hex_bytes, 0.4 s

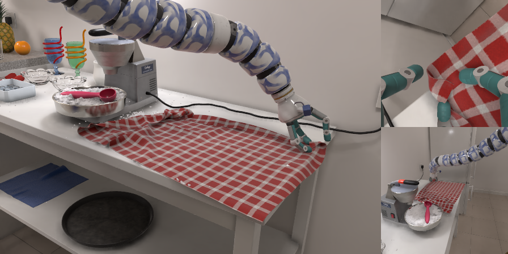R 353 385 902, 58 80 -15, -76 59 26, 50, tips 0 -38 147, 26 14 144, -28 15 144. Camera 406, 1 36 93, 100 -3 0

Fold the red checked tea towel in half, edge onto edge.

7C27D87F980380D7F70A980079880493B8C478E6D58B9798
